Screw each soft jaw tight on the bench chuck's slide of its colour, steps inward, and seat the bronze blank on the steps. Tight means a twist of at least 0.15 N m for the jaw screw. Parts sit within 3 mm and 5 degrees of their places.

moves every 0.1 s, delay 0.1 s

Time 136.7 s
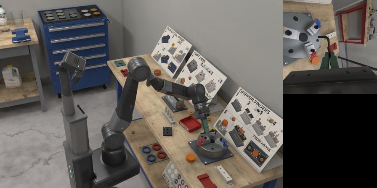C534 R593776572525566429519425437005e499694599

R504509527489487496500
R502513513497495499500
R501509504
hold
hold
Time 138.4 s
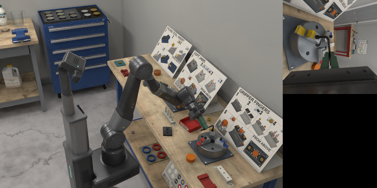C534 R595782585545550426525413457005e502696605

R499502500500500501500
hold
R499501500
R499499499500499502500
R499497499500498503500
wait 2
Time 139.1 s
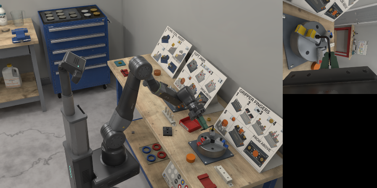C534 R595781585545551426528414458005e501696605

hold
R500498500
R500497500
hold
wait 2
R499502501499501499500
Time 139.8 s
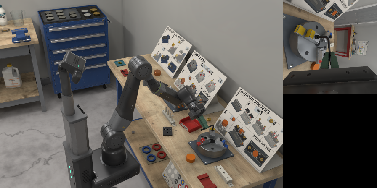C534 R595781585545551426528414458005e501696605

R498505501499501498500
hold
hold
hold
hold
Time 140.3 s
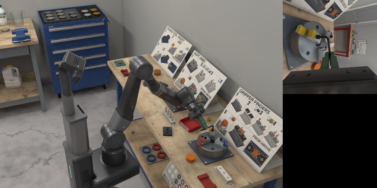C534 R595782585545549425526413458005e502696605

R498501502500503500500
R497502503500507500500
R496502506500512500500
R496501508501515500500
R495501510501517500500
R496501511501517500500
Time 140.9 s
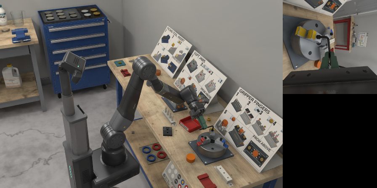C534 R594783587532549419519413455005e507699610

R496500511501517500500
R497500511501515500500
R498500508500509500500
hold
hold
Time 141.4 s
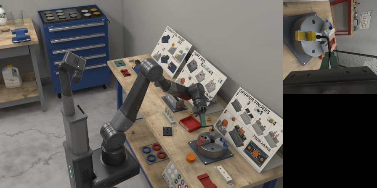C534 R592783590509549413506413452005e515705615

R500501499501495500500
R500500495500491500500
R500497496500492501500
R500494498
R499491500
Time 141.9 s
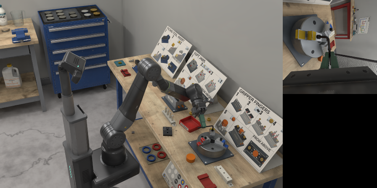C534 R593783589516548414511412453005e513703614

R500490498500500499500
R504492486500499499500
R509495472500497500500
R513497463500496500500
R514498461500495500500
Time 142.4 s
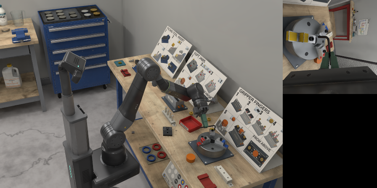C534 R594779585517549414511413453005e512702610

R511502467500496500500
R507505477500497500500
R503504489
hold
R499499500
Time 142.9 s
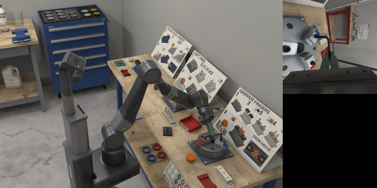C534 R600780569523549416515413453005e513701603

hold
hold
R499503499502499500500
R500506499503499500500
hold
hold
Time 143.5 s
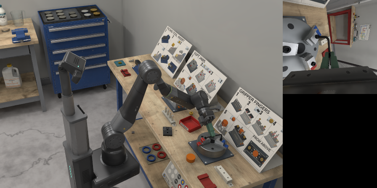C534 R601782568523551417515414452005e513701603

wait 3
R499499501
hold
hold
R498500502500503500500
R497501504500507500500
R497501507500512500500
R497500509500515500500
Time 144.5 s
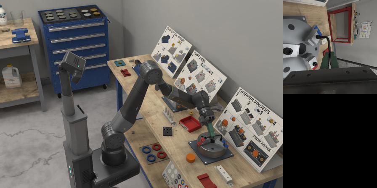C534 R601782569520551416514414451005e515702604

R498501510501516500500
R498501511501517499500
R499501511501517499500
R500501511501515500500
R500501508501509500500
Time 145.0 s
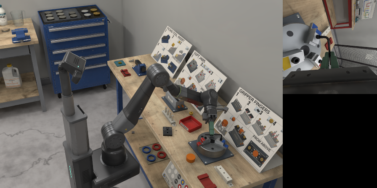C534 R600783573493550414497414450005e525710609

hold
R500500504
hold
hold
R499500500500495500500
R499500496500491500500
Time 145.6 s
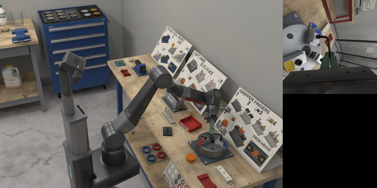C534 R600783574486550415494414450005e528712609

R499497497500492500500
R499494499
R498491500
R496490499500498499500
R487492495499487498500
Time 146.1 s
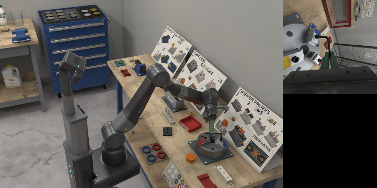C534 R600780574494550414498413450005e525709608

R477496491499474498500
R469497488500465499500
R468499488501462501500
R472503491502468503500
R479506494502476504500
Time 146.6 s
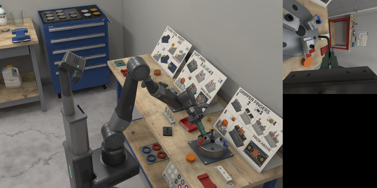C534 R589779569535549420520413455005e498694599

R489504497501487503500
R496501499
hold
R500500500
hold
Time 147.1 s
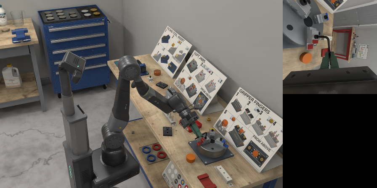C534 R583780567550552431533415460005e487690594

hold
R499503500501499501500
R498506500502499501500
R498505500
hold
hold
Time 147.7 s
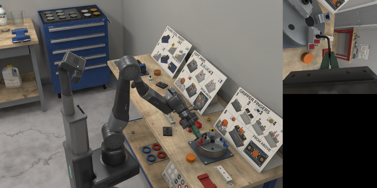C534 R583782567550554432534416458005e487690594

hold
R498500501500503500500
R497501503500507500500
R495501506500512500500
R494501508500515500500
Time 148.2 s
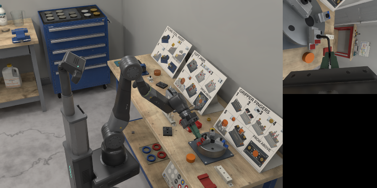C534 R582783568545554428531416456005e489691595

R494501509500516501500
R494501510500516501500
R495501511501516500500
R495500511501515500500
R497500508501510501500
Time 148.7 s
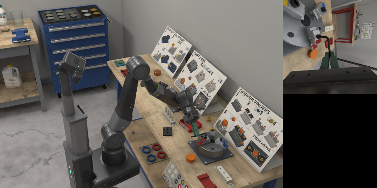C534 R580783572522553418516415450005e498694601

hold
R498500504
hold
R498500504501499500500
R500500501500495500500
R501499498500491500500
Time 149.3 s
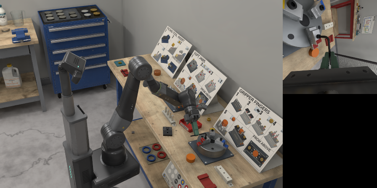C534 R580783572517553417514415449005e501695603

R501496498500492501500
R500493499
R499491500
R499490498502501500500
R500491489507507501500
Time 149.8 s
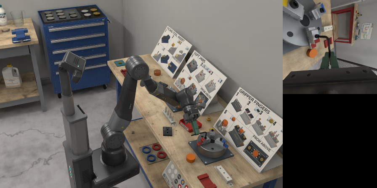C534 R580780572523553419519415450005e497694601

R501492478514514503500
R502495469521520504500
R502498466525524503500
R502499465527525501500
R501499465527525498500
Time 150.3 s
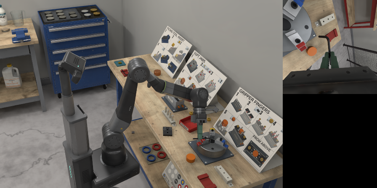C534 R581778557496579439501439421005e499694595

R501499464526525495500
R502500465526524493500
R503504466525524490500
R502508466524525488500
R502514468522525486500
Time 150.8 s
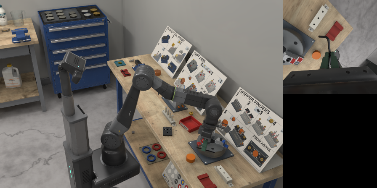C534 R583779538491599488456485411005e505696581

R502519472521525484500
R501525478520525482500
R500529482518526481500
R500532487516527480500
R500534491514526480500
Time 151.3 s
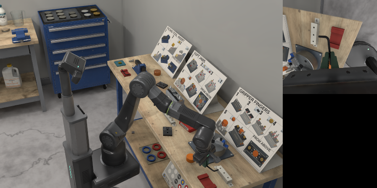C534 R584791526521595521425530440005e504698567

R499537495509519485500
R499538498505510492500
R500532500502504497500
R500523501
R499512501
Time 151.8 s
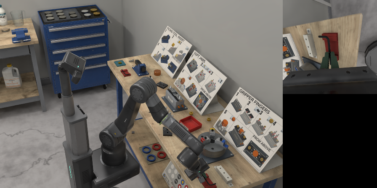C534 R584811522548584525422554470005e505700559

hold
hold
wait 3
R500499502
hold
hold
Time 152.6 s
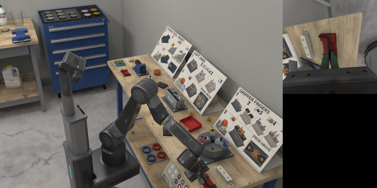C534 R584813523548584525422554470005e506701558

hold
R501504500500503499500
R502507500500506498515
R501505500500505498509
R500501500
hold
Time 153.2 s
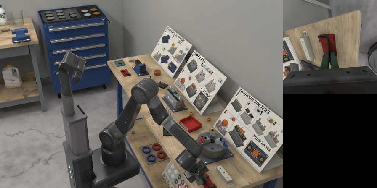C534 R585815523552583522421556475006e506701558

hold
hold
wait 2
R495494499
R492486497
R494475498
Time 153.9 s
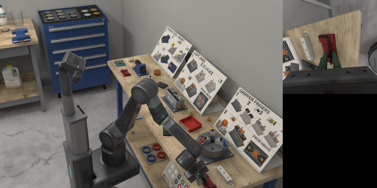C534 R585814523552583522421556475014e506701558

R498465500
R499453500500499500500
R499444499
R498444499500500500500
R498452501
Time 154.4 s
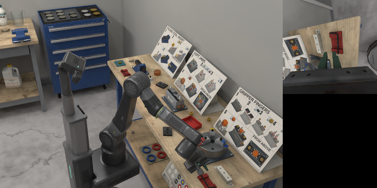C534 R583793521552583522421556474014e496695565

R499472502
R499491501
R500499500500500500500
hold
B500501500
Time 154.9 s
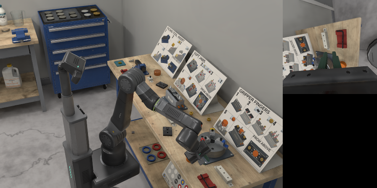C534 R583780521551583522421556474014e491693569

B501507500
B503518500
B506532500
B508544499
B509553499
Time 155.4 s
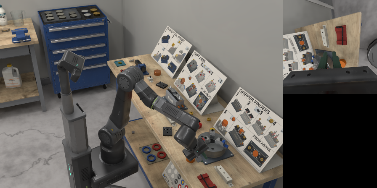C534 R581780525551583522421556474014e488693576

B510559499
B511561500
B511561500
B510558499
B509552499
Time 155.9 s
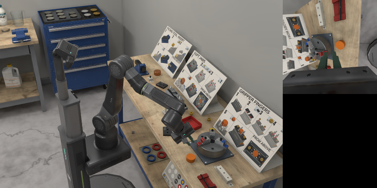C534 R568780557552583522421556474014e476693605

B507542500
B505531500
B503518500
hold
hold
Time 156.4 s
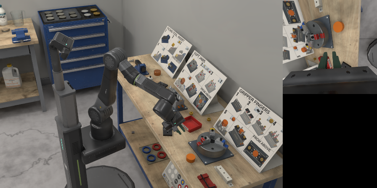C534 R559780576552583522421556475014e468693624

hold
hold
hold
R498496512500498501540
R496493524500496502540
